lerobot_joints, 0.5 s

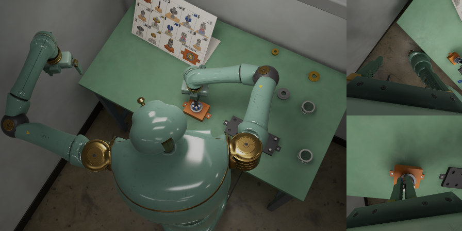R joints 82 24 -107 102 99 -85 -63, 391 -77 954, 0 0 -100, -17 -98 0, 10. L joints 107 74 -82 103 154 -141 86, 394 419 1250, 0 0 -100, 0 -100 0, 110. Torso joints 447. Base. Camera -265 -117 2548, 34 8 -94, 0 -100 -9
{"right_j1.pos": 81.5, "right_j2.pos": 23.8, "right_j3.pos": -107.2, "right_j4.pos": 102.4, "right_j5.pos": 98.7, "right_j6.pos": -84.8, "right_j7.pos": -62.6, "right_grip.pos": 9, "left_j1.pos": 106.7, "left_j2.pos": 74.1, "left_j3.pos": -82.4, "left_j4.pos": 103.3, "left_j5.pos": 153.6, "left_j6.pos": -140.9, "left_j7.pos": 85.7, "left_grip.pos": 100, "t1.pos": 447.4, "forward.pos": 0.0, "left.pos": 0.0, "turn_left.pos": 0.0}

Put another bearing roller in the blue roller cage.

{"right_j1.pos": 81.1, "right_j2.pos": 24.0, "right_j3.pos": -107.5, "right_j4.pos": 103.2, "right_j5.pos": 98.0, "right_j6.pos": -84.5, "right_j7.pos": -61.9, "right_grip.pos": 0, "left_j1.pos": 106.7, "left_j2.pos": 74.1, "left_j3.pos": -82.4, "left_j4.pos": 103.3, "left_j5.pos": 153.6, "left_j6.pos": -140.9, "left_j7.pos": 85.7, "left_grip.pos": 100, "t1.pos": 447.4, "forward.pos": 0.1, "left.pos": 0.1, "turn_left.pos": 0.0}
